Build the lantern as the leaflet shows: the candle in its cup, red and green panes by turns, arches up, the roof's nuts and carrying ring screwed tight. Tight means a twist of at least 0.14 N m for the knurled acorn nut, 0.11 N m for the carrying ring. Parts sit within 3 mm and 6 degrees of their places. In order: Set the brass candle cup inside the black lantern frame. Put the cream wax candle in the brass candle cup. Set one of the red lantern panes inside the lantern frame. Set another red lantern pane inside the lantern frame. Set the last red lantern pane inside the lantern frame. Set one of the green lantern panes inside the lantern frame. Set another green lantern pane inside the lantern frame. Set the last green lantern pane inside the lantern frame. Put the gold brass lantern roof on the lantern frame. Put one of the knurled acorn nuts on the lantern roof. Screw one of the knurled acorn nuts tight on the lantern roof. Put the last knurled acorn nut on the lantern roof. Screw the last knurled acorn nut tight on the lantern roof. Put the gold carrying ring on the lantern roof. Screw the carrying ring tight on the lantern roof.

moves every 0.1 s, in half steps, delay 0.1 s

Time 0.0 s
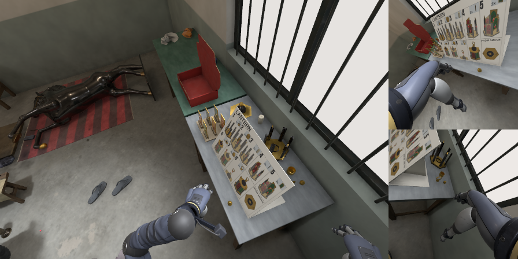C552 R584683263500600500534500594096t515488623i521606624m504606625r487607622l472604602e624687202 L483684300500600500467500406096t515512623i521394624m504394625r487393622l472396602e418692269

hold
R500498500 L500498500
R500492500e500492500 L500492500e500492500
R500484500e500484500 L500484500e500484500
R499478498e500478500 L500476500e500476500
R499472498e500472500 L500470500e500470500
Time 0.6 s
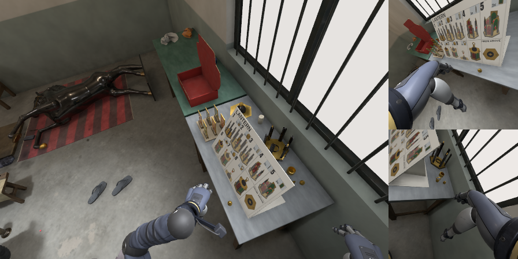C552 R584682263500600500534500594096t515488623i521606624m504606625r487607622l472604602e624685202 L483682300500600500467500406096t515512623i521394624m504394625r487393622l472396602e418690269

R500464500e500464500 L500464500e500464500
R500456500e500458500 L499458498e502460499
R500450500e499452502 L499452498e502454501
R500450500e499454502 L500450500e502454501
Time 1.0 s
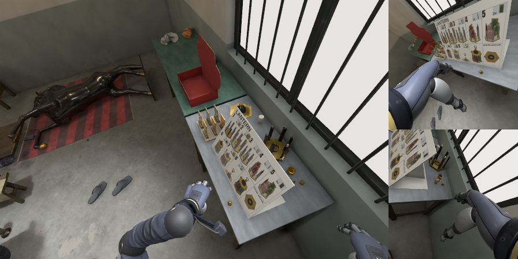C552 R584675263500600500534500594096t515488623i521606624m504606625r487607622l472604602e624677202 L483676300500600500467500406096t515512623i521394624m504394625r487393622l472396602e418683270

R500452500e499454502 L500450500e502452501
R500452500e500454500 L500452500e501454502
R500460500e500460500 L500462500e500462500
R500464500e500464500 L500464500e500464500
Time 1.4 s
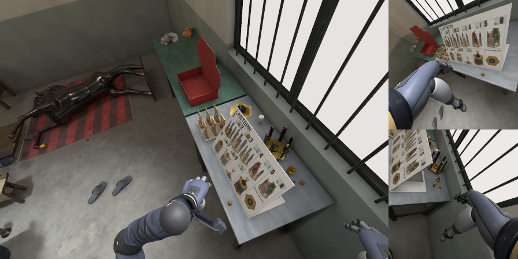C552 R584663263500600500534500594096t515488623i521606624m504606625r487607622l472604602e624667203 L483664300500600500467500406096t515512623i521394624m504394625r487393622l472396602e418672270

R500464500e500464500 L500464500e500462500
R500466500e501466498 L499466498e499466498
R499460498e500460500 L499460498e500460500
R499460498e500460500 L500460500e500460500
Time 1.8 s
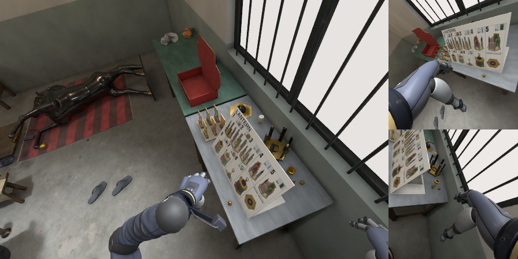C552 R584656263500600500534500594096t515488623i521606624m504606625r487607622l472604602e624659203 L483656300500600500467500406096t515512623i521394624m504394625r487393622l472396602e418665270

R500462500e500462500 L500462500e500462500
R500464500e500464500 L500464500e500462500
R500464500e500464500 L500464500e500464500
R500464500e500464500 L500464500e500464500
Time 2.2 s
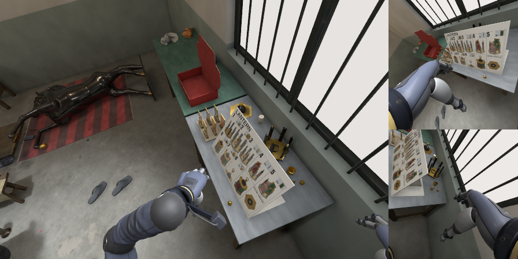C552 R583647263500600500534500594096t515488623i521606624m504606625r487607622l472604602e624651203 L483648300500600500467500406096t515512623i521394624m504394625r487393622l472396602e418656270

R500462500e500462500 L499462498e502462499
R500460500e500460500 L499460498e500460500
R500464500e500464500 L500464500e500462500
R502464499e500466500 L500464500e500464500
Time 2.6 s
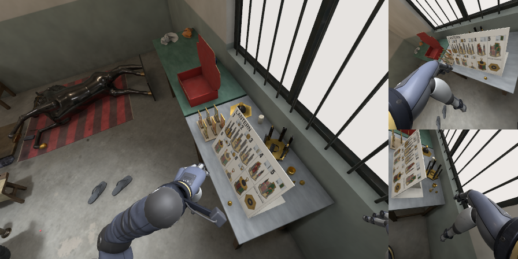C552 R583639263500600500534500594096t515488623i521606624m504606625r487607622l472604602e624643203 L483640300500600500466500406096t515512623i521394624m504394625r487393622l472396602e418648270

R500462500e500462500 L500462500e502462499
R500456500e500456500 L500458500e500458500
R499460498e500460500 L500462500e500460500
R499464498e500464500 L500464500e500464500
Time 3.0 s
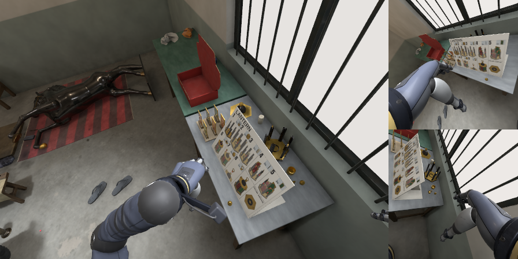C552 R584631263500600500534500594096t515488623i521606624m504606625r487607622l472604602e624635203 L483632300500600500466500406096t515512623i521394624m504394625r487393622l472396602e418640270

R500464500e500464500 L500464500e500464500
R500464500e500464500 L500462500e500462500
R500464500e500464500 L500462500e500464500
R500464500e500464500 L499464498e500464500
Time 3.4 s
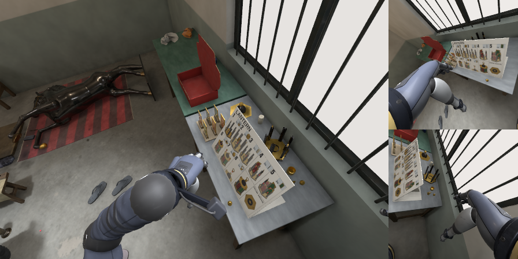C552 R584623263500600500534500594096t515488623i521606624m504606625r487607622l472604602e624627203 L483624300500600500467500406096t515512623i521394624m504394625r487393622l472396602e418632270

R500464500e500464500 L499466498e500466500
R500466500e500466500 L500466500e500466500
R500464500e500466500 L500464500e500464500
R500464500e500464500 L500464500e500464500
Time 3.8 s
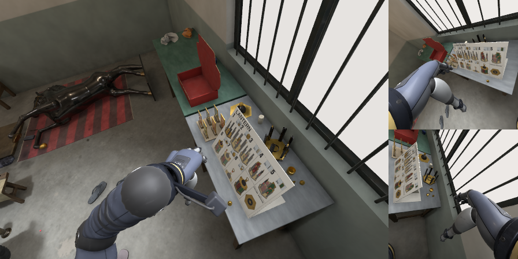C552 R584616263500600500534500594096t515488623i521606624m504606625r487607622l472604602e624619203 L483616300500600500467500406096t515512623i521394624m504394625r487393622l472396602e418625270

R499464498e500464500 L500464500e500464500
R499466498e501466498 L500466500e500466500
R500464500e500464500 L500464500e500464500
R500464500e500464500 L499464498e500464500
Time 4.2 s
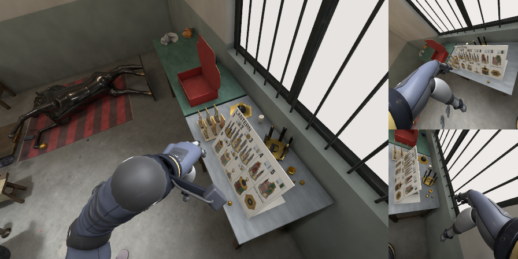C552 R584608263500600500534500594096t515488623i521606624m504606625r487607622l472604602e624612203 L483609300500600500467500406096t515512623i521394624m504394625r487393622l472396602e418617270

R500466500e500466500 L499466498e500466500
R500468500e500468500 L500468500e500468500
R500470500e499470498 L500470500e499470498
R500476500e503472495 L500476500e494470495
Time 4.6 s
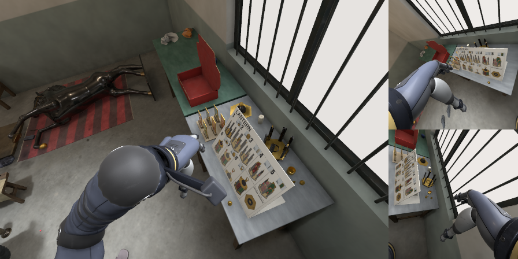C552 R584601263500600500534500594096t515488623i521606624m504606625r487607622l472604602e624604203 L483601300500600500467500406096t515512623i521394624m504394625r487393622l472396602e418610270

R499484498e503480495 L502484499
L500492500
hold
R501498502
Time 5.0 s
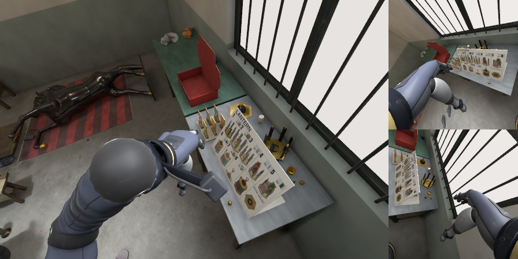C552 R584597263500600500534500594096t515488623i521606624m504606625r487607622l472604602e624600202 L483598300500600500466500406096t515512623i521394624m504394625r487393622l472396602e418606269

hold
hold
hold
B500500503
B500500508
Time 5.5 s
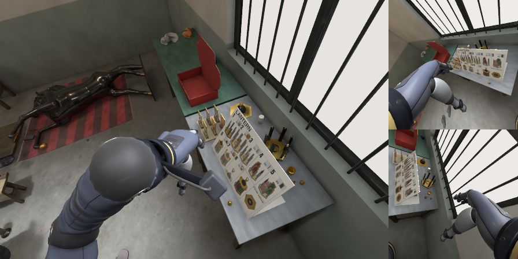C552 R584597263500600500534500594096t515488623i521606624m504606625r487607622l472604602e624600202 L483598300500600500467500406096t515512623i521394624m504394625r487393622l472396602e418606269

B500500517
B500500525
L496500499 B500500533
R496498501 B500500540
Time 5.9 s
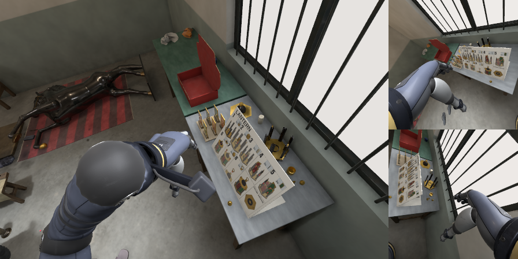C552 R579597267500600500529500596096t515488623i521606624m504606625r487607622l472604602e622600207 L477598299500600500471500404096t515512623i521394624m504394625r487393622l472396602e413606266

L496500499 B500500548
R498500500 B500500554
R498500500 B500500560
B500500565
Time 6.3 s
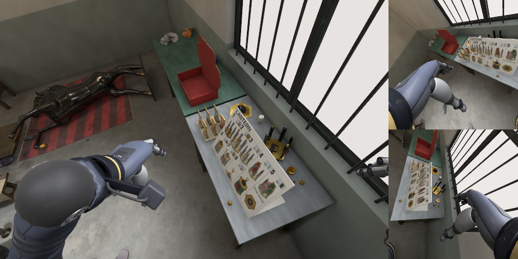C552 R564597277500600500516500599096t515488623i521606624m504606625r487607622l472604602e614600224 L458598295500600500484500401096t515512623i521394624m504394625r487393622l472396602e399606253

B500500570
R498498498 B500500575
L498498498 B500500578
B500500581
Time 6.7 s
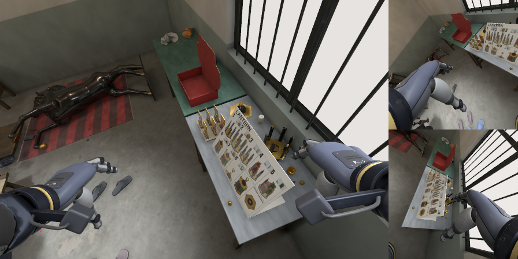C552 R538597288500600500496500600096t515488623i521606624m504606625r487607622l472604602e598600247 L431598284500600500505500400096t515512623i521394624m504394625r487393622l472396602e382606231

R498500498 B500500583
L498500498 B500500585
B500500585
B500500585
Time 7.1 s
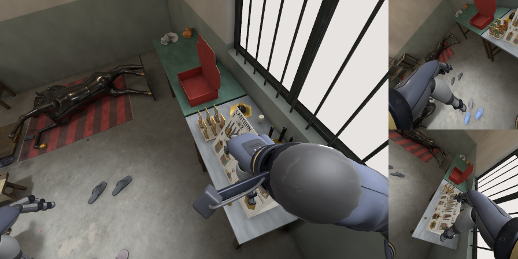C552 R505597294500600500471500596096t515488623i521606624m504606625r487607622l472604602e574600269 L402598264500600500529500404096t515512623i521394624m504394625r487393622l472396602e368606201

B500500584
B500500583
B500500580
B500500576
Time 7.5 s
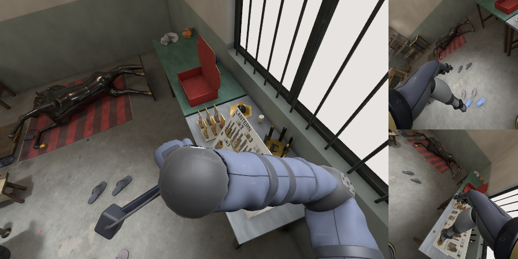C552 R471597292500600500449500586096t515488623i521606624m504606625r487607622l472604602e544600285 L379598237500600500552500414096t515512623i521394624m504394625r487393622l472396602e361606167

B500500572
L502498501 B500500568
B500500562
B500500556
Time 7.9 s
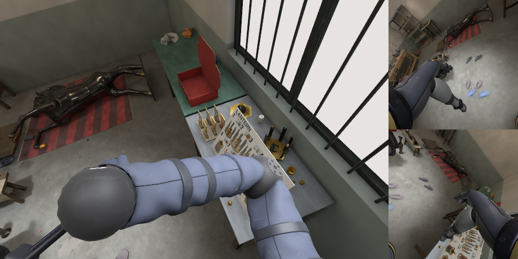C552 R446597284500600500433500574096t515488623i521606624m504606625r487607622l472604602e516600292 L366598213500600500567500426096t515512623i521394624m504394625r487393622l472396602e363606138

L504500502 B500500550
B500500543
R502498503 B500500536
B500500528
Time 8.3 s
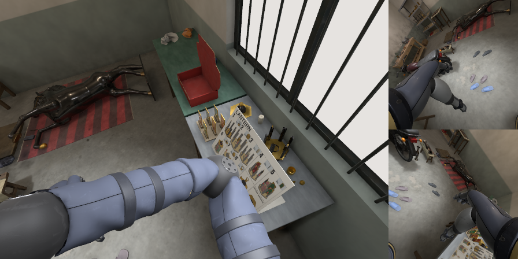C552 R424597273500600500421500561096t515488623i521606624m504606625r487607622l472604602e495600293 L359598189500600500579500439096t515512623i521394624m504394625r487393622l472396602e367606118

R504500502 B500500521
B500500512
L500498504
B504500497
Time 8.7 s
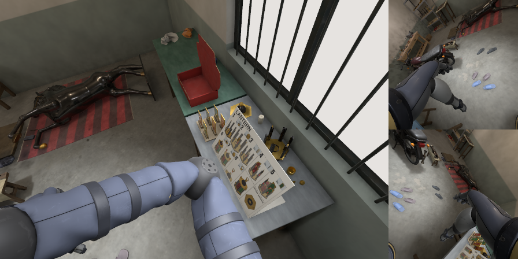C552 R417597269500600500417500556096t515488623i521606624m504606625r487607622l472604602e487600293 L357598180500600500583500444096t515512623i521394624m504394625r487393622l472396602e370606109

B509500491
B516500484
B522500477
R497502507 B528499471
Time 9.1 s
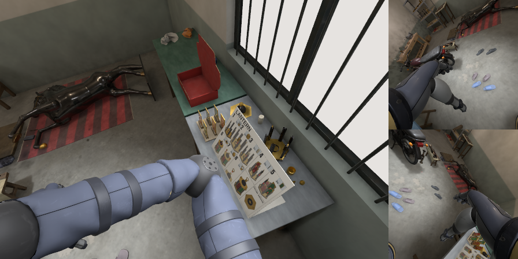C552 R417597272500600500418500558096t515488623i521606624m504606625r487607622l472604602e487600295 L355597185500600500582500442096t515512623i521394624m504394625r487393622l472396602e366606115

L497502507 B534499465
B540499461
B545498456
B550498450
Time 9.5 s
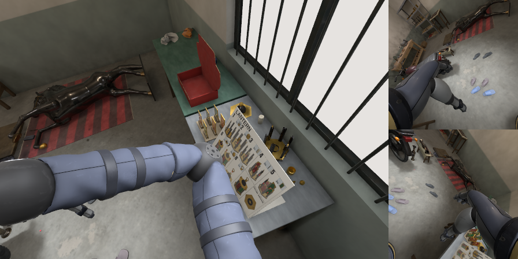C552 R417597288500600500424500565096t515488623i521606624m504606625r487607622l472604602e489600304 L347597207500600500576500435096t515512623i521394624m504394625r487393622l472396602e351606136

B554497447
R500502506 L500502506 B558497443
B562497440
B565496438
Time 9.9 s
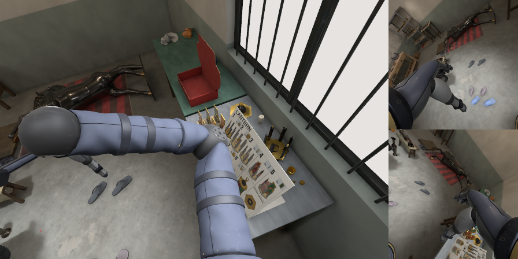C552 R421597313500600500436500577096t515488623i521606624m504606625r487607622l472604602e494600318 L338598245500600500564500423096t515512623i521394624m504394625r487393622l472396602e332606174

B567496433
B569495432
B570495432
B571495431
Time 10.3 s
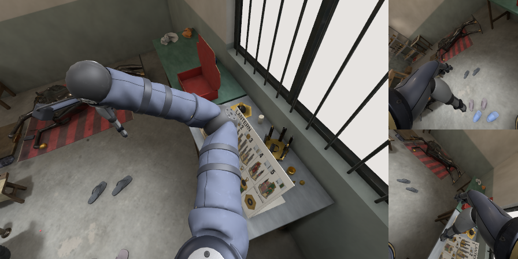C552 R430597343500600500452500588096t515488623i521606624m504606625r487607622l472604602e503600333 L336598292500600500548500412096t515512623i521394624m504394625r487393622l472396602e316606224

B572495432
B571495432
B570495433
B568496434
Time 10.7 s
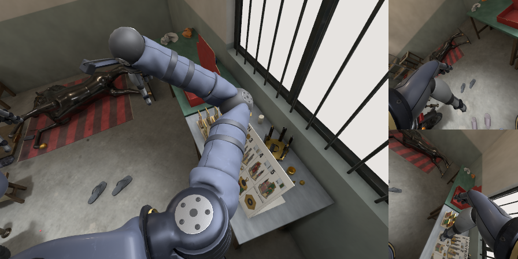C552 R447597373500600500471500596096t515488623i521606624m504606625r487607622l472604602e516600348 L344598343500600500529500404096t515512623i521394624m504394625r487393622l472396602e310606280

B566496436
B563496438
B561496441
B557497445
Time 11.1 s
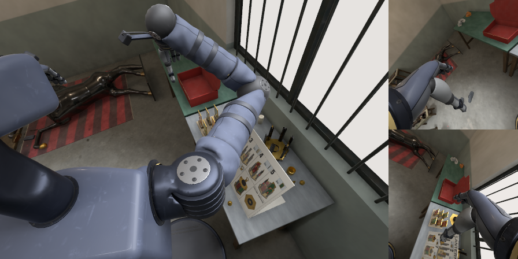C552 R465597394500600500488500599096t515488623i521606624m504606625r487607622l472604602e530600358 L358598382500600500512500401096t515512623i521394624m504394625r487393622l472396602e315606332

B553497449
B548497454
B543498459
R500498494 B537498465
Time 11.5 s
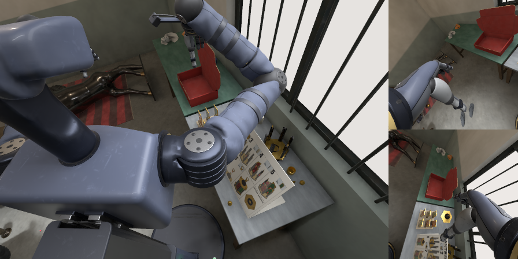C552 R488597413500600500506500600096t515488623i521606624m504606625r487607622l472604602e543600365 L381598421500600500494500400096t515512623i521394624m504394625r487393622l472396602e326606373

R498498494 L498498494 B531498469
B526498475
L497498494 B520499483
R496498496 L495498494 B514499490
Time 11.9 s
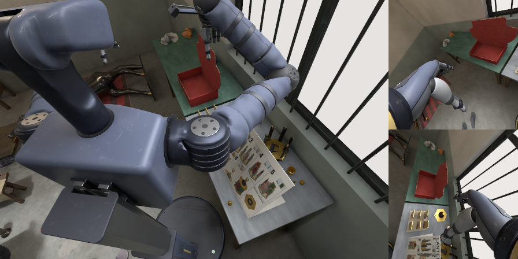C552 R501597421500600500516500599096t515488623i521606624m504606625r487607622l472604602e552600367 L396598439500600500484500401096t515512623i521394624m504394625r487393622l472396602e337606397

B507499494
hold
hold
R501498496
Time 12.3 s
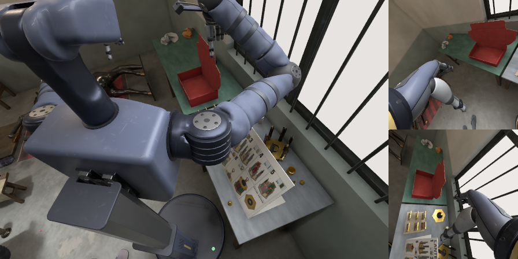C552 R504598424500600500518500598096t515488623i521606624m504606625r487607622l472604602e553600370 L398598444500600500482500402096t515512623i521394624m504394625r487393622l472396602e339606403

hold
hold
hold
hold
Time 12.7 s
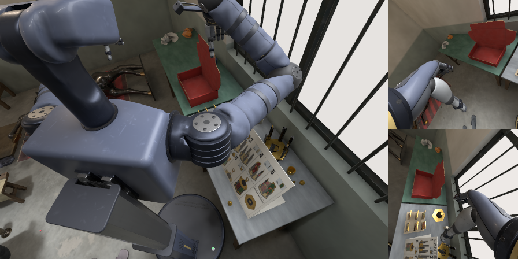C552 R504597423500600500518500598096t515488623i521606624m504606625r487607622l472604602e554600369 L398598443500600500482500402096t515512623i521394624m504394625r487393622l472396602e339606403

hold
L500498498
hold
B500500500 E492504
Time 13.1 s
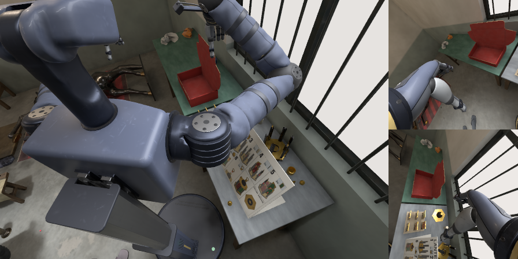C552 R504597423500600500518500598096t515488623i521606624m504606625r487607622l472604602e554600369 L398598443500600500482500402096t515512623i521394624m504394625r487393622l472396602e339606403

E469516
E436533
E403550
L500500498 E382561
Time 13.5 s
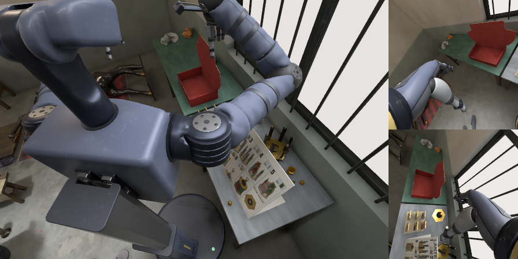C552 R504597423500600500518500598096t515488623i521606624m504606625r487607622l472604602e554600369 L399598443500600500482500402096t515512623i521394624m504394625r487393622l472396602e339606403

E376564
E388558
E416543
hold
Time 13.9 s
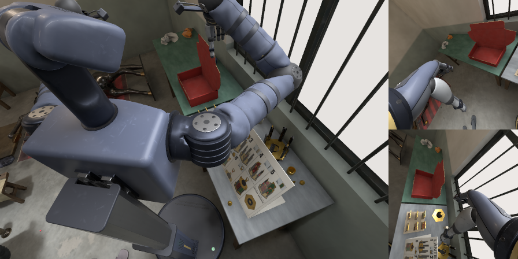C552 R504597423500600500518500598096t515488623i521606624m504606625r487607622l472604602e554600369 L399598443500600500482500402096t515512623i521394624m504394625r487393622l472396602e339606403

hold
hold
hold
hold
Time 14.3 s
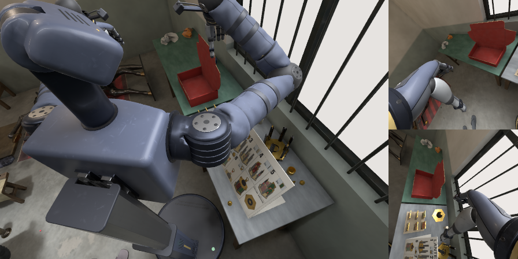C552 R504597423500600500518500598096t515488623i521606624m504606625r487607622l472604602e554600369 L398598443500600500482500402096t515512623i521394624m504394625r487393622l472396602e339606403

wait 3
Ri501500500r500495501
Rm501500500r500472499l501485506
Ri502500500m502500500r501440477l505454502
Rr502442452l507437477
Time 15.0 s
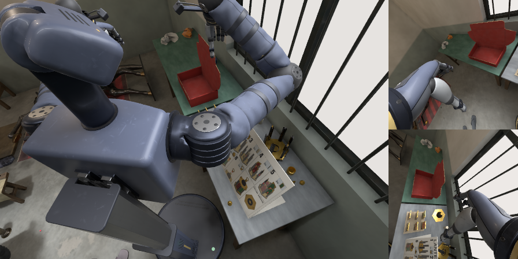C552 R504597423500600500518500598096t515488623i522605624m505606625r487586622l473594607e554600369 L398598443500600500482500402096t515512623i521394624m504394625r487393622l472396602e339606403

Rr505468448l506454454
Rr502494469l504483458
Rr500500490l501499481
Rr500500498l500502495
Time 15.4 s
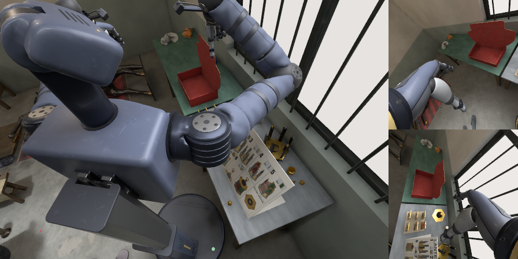C552 R504597423500600500518500598096t515488623i523606624m506606625r490540569l478538566e554600369 L399598443500600500482500402096t515512623i521394624m504394625r487393622l472396602e339606403

R504504495500498500500t500506501i500490501m500493500r500500498l501501497
R517518485500496500500t500512501i500485501m500488500e529500467
R534534470500492500500t500513501i501487500m500488500r500500499e552496434
R550548456498486499500t500513500i501489500m500488500e572494399
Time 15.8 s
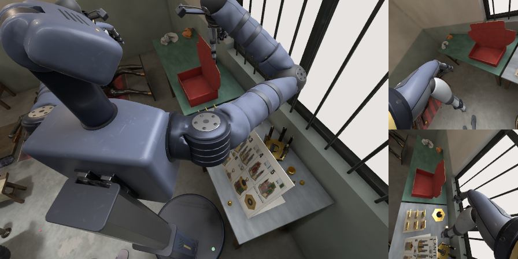C552 R506600421500600500516500599083t515497624i523593625m506597625r490540566l479539560e556600366 L398598443500600500482500402096t515512623i521394624m504394625r487393622l472396602e339606403

R559556445498480499500t500511500i500495500m500488500e572492376
R563560443498478499500t500506500i500495500m500495500e562500366
R560564443498476499500t500504500i500497500m500496500
R559568445498474499500t500505500i500497500
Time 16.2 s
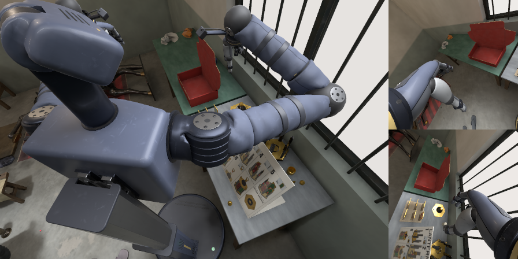C552 R519612410502600499502501600062t515508624i524585625m506586625r490540566l479539559e570600342 L399598443500600500482500402096t515512623i521394624m504394625r487393622l472396602e339606403

R559568447498472499500t500501500i500499500
R564566448497470498500t500501500
R566564445497470498500t500499500
R565564447500470497500
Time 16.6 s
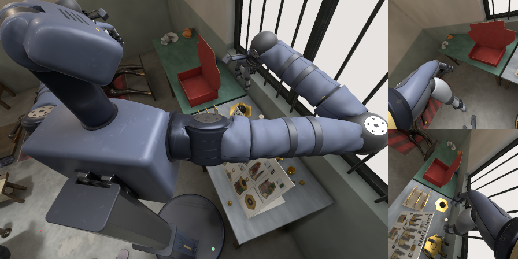C552 R532627398504600498480503598058t515511624i524583625m506584625r490540566l479539559e576596312 L399598443500600500482500402096t515512623i521394624m504394625r487393622l472396602e339606403

R562564447500470497500
R560564446500470497500e477446429
R560564446500470497500e479462443
R562564447500470497500
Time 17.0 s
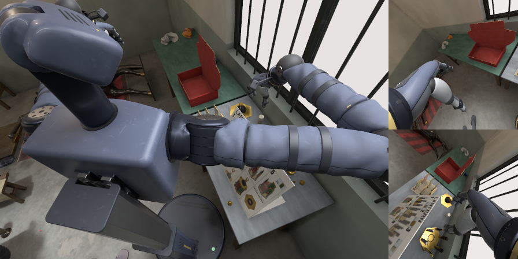C552 R545641386507600498460504591058t515510624i524583625m506584625r490540566l479539559e572582291 L398598443500600500482500402096t515512623i521394624m504394625r487393622l472396602e339606403

R563566445500472497500
R562570444500472497500
R561572446500474497500
R561572449501476496500
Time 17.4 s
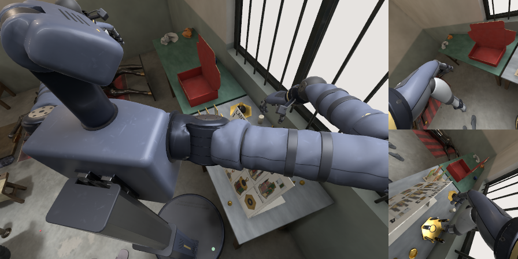C552 R558655375508600500442505581058t515510624i524583625m506584625r490540566l479539559e569578283 L399598443500600500482500402096t515512623i521394624m504394625r487393622l472396602e339606403

R559572447501476496500
R559572447500478497500
R560572446500482497500
R560572446500486497500
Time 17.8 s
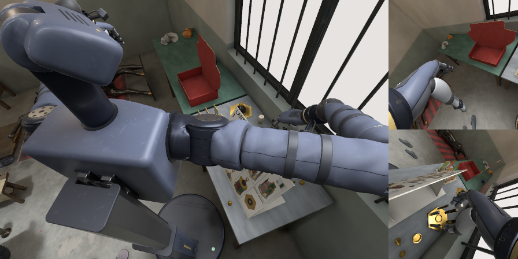C552 R571671364510600501430506571058t515510624i524583625m506584625r490540566l479539559e569580282 L398598443500600500482500402096t515512623i521394624m504394625r487393622l472396602e339606403

R558572449500490497500
R554570454500492497500
R547562460
R532548469500498500500
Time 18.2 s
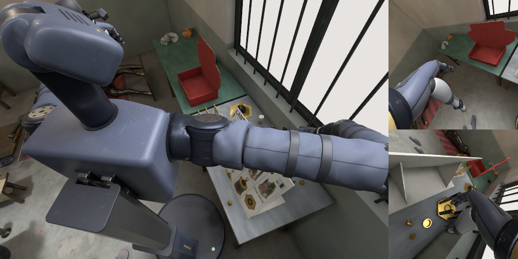C552 R584686353511599502425507566058t515510624i524583625m506584625r490540566l479539559e571585285 L399598443500600500482500402096t515512623i521394624m504394625r487393622l472396602e339606403

R518532481
R506514492
R501504498
hold
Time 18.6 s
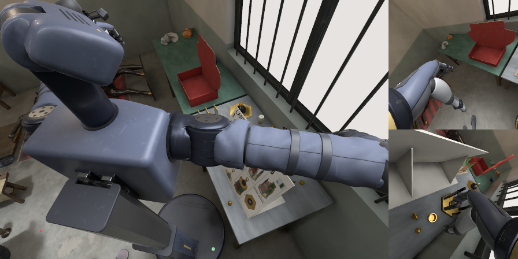C552 R587692350511599502425506566058t515510624i524583625m506584625r490540566l479539559e572587288 L399598443500600500482500402096t515512623i521394624m504394625r487393622l472396602e339606403

hold
hold
hold
Re497508488
hold
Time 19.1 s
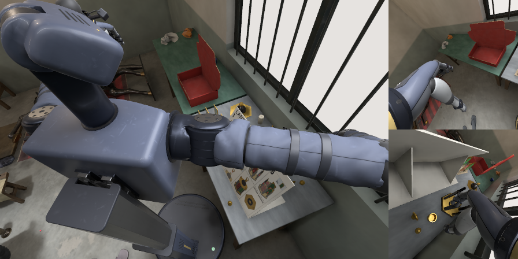C552 R587692350511599502425507566058t515510624i524583625m506584625r490540566l479539559e572587288 L399598443500600500482500402096t515512623i521394624m504394625r487393622l472396602e339606403

Re497516485
Re496518482
Re496520482
Re494520485 Le498500499
